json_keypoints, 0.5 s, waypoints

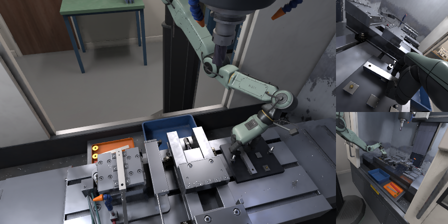R 551 504 980, 8 2 -100, 62 -78 4, 6, tips 23 37 129, 25 71 130, 8 54 75, -13 52 67. Base. Camera 1119 414 1730, -64 -26 -73, -39 92 2
{"arm": {"points": [540.5, 501.2, 1099.1, 542.5, 514.1, 979.1, 558.8, 493.6, 980.0], "thumb": [23.1, 37.4, 128.7], "index": [25.2, 71.2, 130.1], "middle": [8.0, 54.2, 75.5], "ring": [-13.5, 52.0, 67.2]}, "base": [0.0, 0.0, 0.000]}

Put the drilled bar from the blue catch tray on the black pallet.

{"arm": {"points": [537.7, 503.0, 1098.6, 542.0, 513.9, 978.7, 554.0, 498.0, 979.4], "thumb": [23.9, 49.3, 124.3], "index": [26.6, 58.8, 123.4], "middle": [8.1, 53.7, 75.9], "ring": [-13.4, 52.1, 67.2]}}
